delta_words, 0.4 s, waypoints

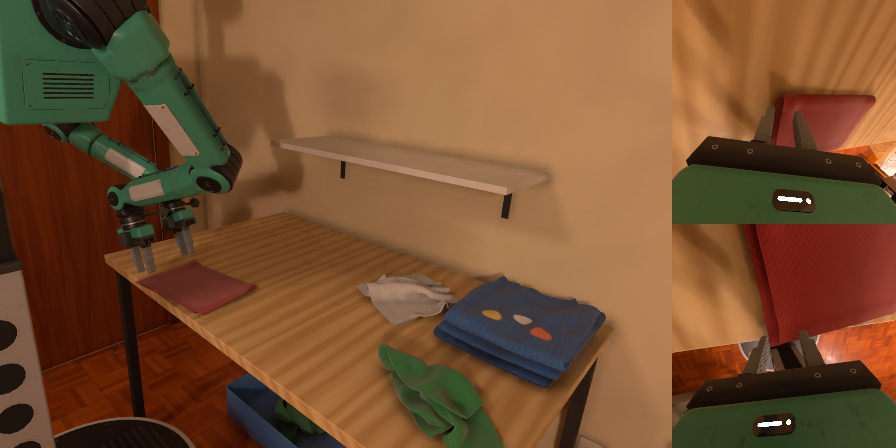R -516 539 1164, 22 97 -14, 79 -26 -56, 44. L -440 536 1296, 32 91 -26, 75 -41 -52, 28. Base. Camera 584, 1 32 95, 100 -4 0

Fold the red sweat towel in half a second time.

R right 17 up 14 away 16 tipaway 4 tipleft 5 L left 68 up 73 away 13 tipaway 16 cw 15 tipright 5 B500500500
